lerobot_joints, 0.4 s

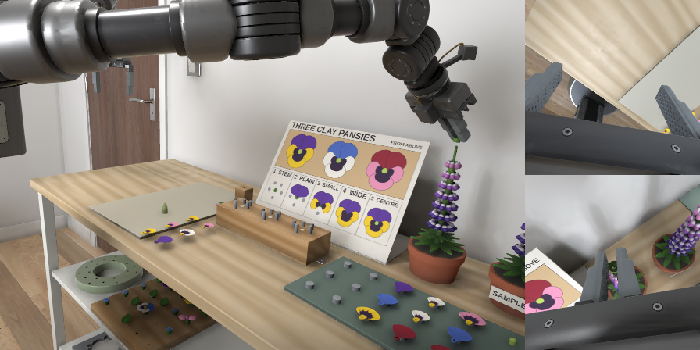R joints 106 62 -100 41 -52 -7 -81, 646 -801 306, 61 -40 -68, -55 -84 0, 11. L joints 125 18 -120 82 -78 35 168, 582 214 316, 0 0 -100, 34 -94 0, 110. Torso joints 710. Base. Camera -183 -893 399, 81 53 -26, 56 -82 6
{"right_j1.pos": 106.1, "right_j2.pos": 62.4, "right_j3.pos": -99.8, "right_j4.pos": 41.1, "right_j5.pos": -52.1, "right_j6.pos": -7.1, "right_j7.pos": -81.4, "right_grip.pos": 10, "left_j1.pos": 124.8, "left_j2.pos": 18.5, "left_j3.pos": -120.3, "left_j4.pos": 82.0, "left_j5.pos": -77.6, "left_j6.pos": 34.9, "left_j7.pos": 168.0, "left_grip.pos": 100, "t1.pos": 709.5, "forward.pos": 0.0, "left.pos": 0.0, "turn_left.pos": 0.0}

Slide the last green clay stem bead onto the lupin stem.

{"right_j1.pos": 104.8, "right_j2.pos": 62.0, "right_j3.pos": -99.8, "right_j4.pos": 40.1, "right_j5.pos": -51.0, "right_j6.pos": -6.3, "right_j7.pos": -81.5, "right_grip.pos": 7, "left_j1.pos": 124.9, "left_j2.pos": 18.5, "left_j3.pos": -120.3, "left_j4.pos": 82.1, "left_j5.pos": -77.6, "left_j6.pos": 34.9, "left_j7.pos": 168.1, "left_grip.pos": 100, "t1.pos": 709.5, "forward.pos": 0.0, "left.pos": 0.0, "turn_left.pos": 0.0}
